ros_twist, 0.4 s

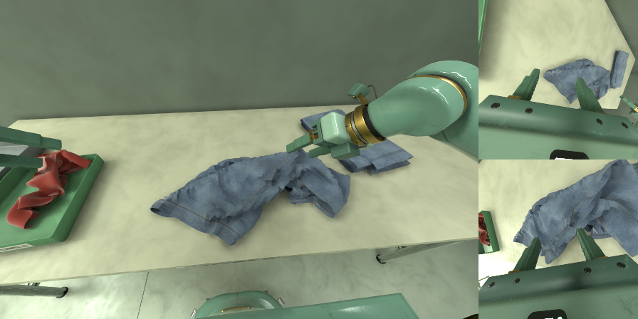R 426 -190 1033, 41 40 -82, 8 -91 -40, 66. L 428 368 1078, 44 -43 -79, 11 -85 52, 65. Base. Head -6 49. Camera 167 -7 1312, 66 -6 -75, -10 -100 0

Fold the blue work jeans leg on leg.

right_twist: {linear: {x: 0.000, y: 0.000, z: 0.000}, angular: {x: 0.00, y: 0.00, z: 0.00}}
right_gripper: {position: 0.066}
left_twist: {linear: {x: -0.024, y: -0.148, z: -0.050}, angular: {x: 0.24, y: 0.10, z: -0.03}}
left_gripper: {position: 0.065}
cmd_vel: {linear: {x: 0.000, y: 0.000}, angular: {z: 0.000}}
head: {pan: 0.00, tilt: 0.00}
